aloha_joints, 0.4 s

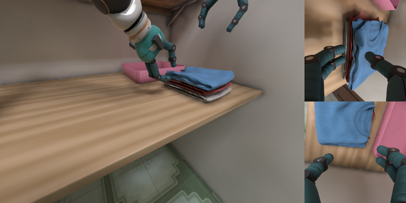R joints 119 55 -72 52 106 -95 -24, 656 -208 1025, 5 22 -97, 62 75 20, 80, tips 0 -50 146, 12 47 147, -12 47 147. L joints 130 50 -115 113 -144 28 86, 554 -41 884, 50 -54 -68, 46 -50 73, 35, tips 0 27 145, 12 -25 147, -12 -26 146. Torso joints 401. Base. Head 2 28. Camera 189 3 956, 88 3 -47, 3 -100 0
[2.272, 0.865, -2.009, 1.969, -2.518, 0.480, 1.505, 0.28, 0.000, 0.027, 0.145, 0.012, -0.025, 0.147, -0.012, -0.026, 0.146, 2.079, 0.952, -1.258, 0.916, 1.845, -1.660, -0.417, 0.64, 0.000, -0.050, 0.146, 0.012, 0.047, 0.147, -0.012, 0.047, 0.147, 0.401, 0.000, 0.000, 0.000, 0.034, 0.489]

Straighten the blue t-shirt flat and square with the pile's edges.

[2.272, 0.865, -2.009, 1.969, -2.518, 0.480, 1.505, 0.28, 0.000, 0.027, 0.145, 0.012, -0.025, 0.147, -0.012, -0.026, 0.146, 2.048, 0.928, -1.232, 0.892, 1.823, -1.635, -0.647, 0.42, 0.000, -0.039, 0.146, 0.012, 0.028, 0.147, -0.012, 0.028, 0.147, 0.401, 0.000, 0.000, 0.000, 0.033, 0.489]
